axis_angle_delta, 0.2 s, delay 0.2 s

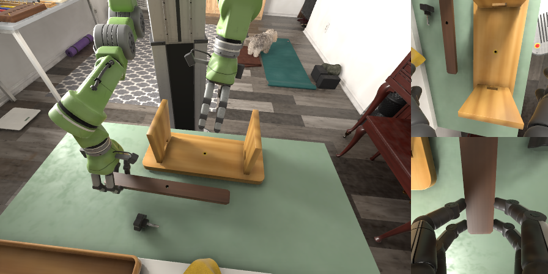R 552 -271 63, 0 -1 -100, 94 -34 0, 33, tips 19 -24 146, 18 25 146, -18 25 146, -18 -24 146. L 500 19 237, 15 -18 -97, -92 33 -20, 126, tips 18 93 134, 18 -93 134, -18 -93 134, -18 93 134. Base. Camera 881 -97 572, -65 17 -74, 21 98 4

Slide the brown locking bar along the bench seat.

right position: -2.5 -5.5 -0.1; rotation: 0.86 -0.51 0.00 1.0; gripper: 1.8; thumb: 0.0 3.1 -1.5; index: 0.0 -4.3 -2.3; middle: 0.0 -4.2 -2.3; ring: 0.0 4.1 -2.2
left position: 0.0 0.0 0.0; thumb: 0.0 0.0 0.0; index: 0.0 0.0 0.0; middle: 0.0 -0.1 0.0; ring: 0.0 0.0 0.0
base: 0.0 0.0 0.0
